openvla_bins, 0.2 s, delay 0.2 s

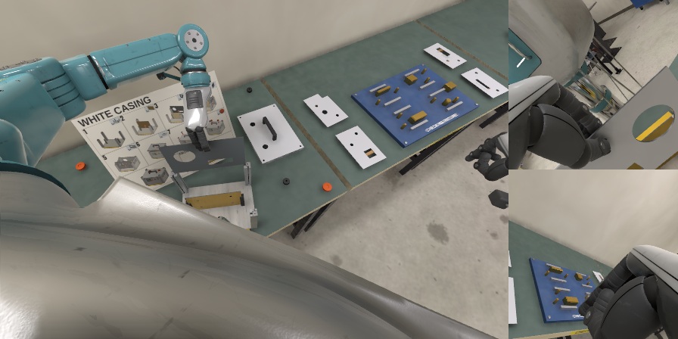R 486 -25 505, 6 11 99, 22 -97 9, 0, tips 21 44 81, 17 47 124, 6 44 75. L -130 -62 572, 5 64 76, -13 -75 65, 0, tips 16 -39 124, 21 -51 126, 4 -52 125. Base. Head 23 62. Camera 1587, 0 -48 -88

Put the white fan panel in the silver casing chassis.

128 128 128 128 128 128 0 128 128 128 128 128 128 128 128 128 128 128 128 128 128 128 0 128 128 128 128 128 128 128 128 128 128 128 128 128 128
